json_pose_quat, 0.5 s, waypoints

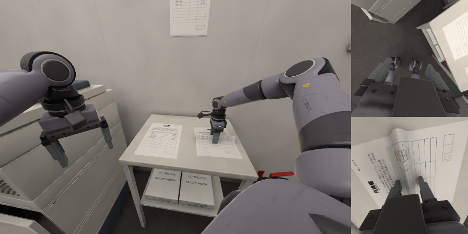R 421 -538 743, 0 0 -100, -75 66 0, 47. L 465 -5 922, 0 0 -100, 0 -100 0, 94. Camera 131 -54 1157, 71 -53 -47, -60 -80 0
{"right": {"position": [0.421, -0.538, 0.743], "rotation": [0.002, 0.414, -0.910, 0.001], "gripper": 0.047}, "left": {"position": [0.465, -0.005, 0.922], "rotation": [0.000, 1.000, 0.000, 0.000], "gripper": 0.094}}

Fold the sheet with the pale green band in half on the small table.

{"right": {"position": [0.421, -0.539, 0.742], "gripper": 0.033}, "left": {"position": [0.466, -0.005, 0.922]}}
